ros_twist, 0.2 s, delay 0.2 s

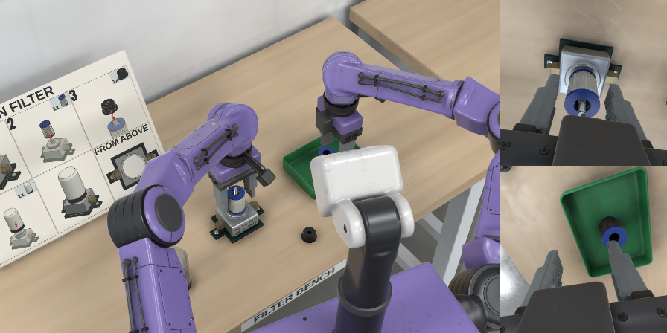R 564 -259 112, 0 0 -100, 100 9 0, 56. L 555 -29 84, 0 0 -100, 18 -98 0, 56. Base. Camera -369 321 1300, 61 -25 -75, -40 -92 -2

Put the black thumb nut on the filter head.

right_twist: {linear: {x: 0.000, y: 0.000, z: 0.000}, angular: {x: 0.00, y: 0.00, z: 0.00}}
right_gripper: {position: 0.056}
left_twist: {linear: {x: -0.001, y: 0.012, z: 0.105}, angular: {x: 0.00, y: 0.00, z: 0.00}}
left_gripper: {position: 0.056}
cmd_vel: {linear: {x: 0.000, y: 0.000}, angular: {z: 0.00}}
